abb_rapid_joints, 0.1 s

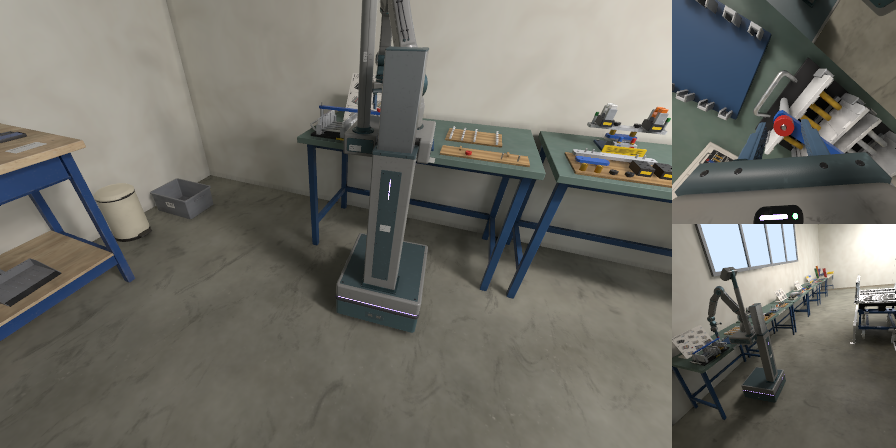R joints -50 20 -24 133 17 30 155, 377 171 175, 0 0 -100, -60 80 0, 48. Torso joints 610. Base. Camera -1295 -133 569, 78 26 -57, 31 -95 0
MoveAbsJ [-49.8,20.4,-24.1,132.7,16.9,29.6,155.4], vmax, fine, tool0;
g_MoveTo 47.9;
Set_torso [610.0];
Set_base [0.0,0.0,0.0];

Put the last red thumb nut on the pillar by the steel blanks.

MoveAbsJ [-44.1,15.9,-23.2,135.0,12.3,30.9,140.3], vmax, fine, tool0;
